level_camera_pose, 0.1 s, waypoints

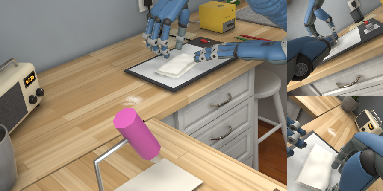R 42 539 1344, -8 99 7, -70 -1 -72, 54, tips 27 34 198, 37 114 200, 7 113 200, -22 117 194. L 258 624 1173, -35 92 20, 76 40 -51, 45, tips 93 -165 119, 47 -229 154, 8 -244 162, -31 -231 155. Camera 1368, -5 47 88, 99 11 0
R511635586492599507430499428054t500500500i500500500m500500500r500500500 L564656543465592520576540449045t500500500i500500500m500500500r500500500

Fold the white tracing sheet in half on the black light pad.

R511636586491599506429498430043t500507500i500494500m500494500r500493500 L565656543465592520576540449044t499500500r500501500
